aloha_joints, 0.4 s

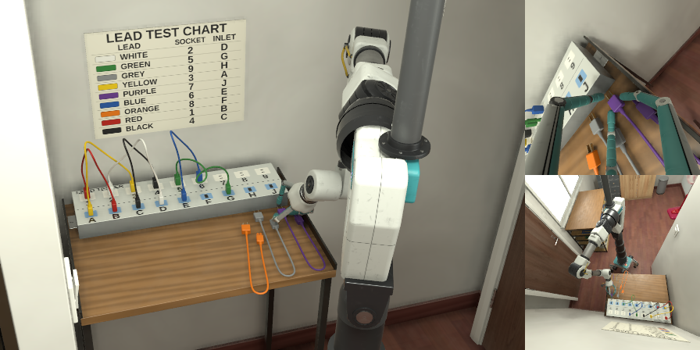R joints -63 91 -23 114 -22 -62 -17, 217 -620 838, 38 -56 -73, -40 61 -68, 34, tips 0 -25 200, 21 11 199, -20 8 199. Torso joints 519. Base. Camera 100 1110 2116, 9 -83 -56, -99 -12 3
[-1.102, 1.585, -0.410, 1.984, -0.381, -1.089, -0.296, 0.19, 0.000, -0.025, 0.200, 0.021, 0.011, 0.199, -0.020, 0.008, 0.199, 0.519, 0.000, 0.000, 0.000]

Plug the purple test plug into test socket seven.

[-1.099, 1.575, -0.407, 1.973, -0.383, -1.081, -0.306, 0.13, 0.000, -0.014, 0.200, 0.019, 0.011, 0.199, -0.018, 0.010, 0.199, 0.518, 0.000, 0.000, 0.000]
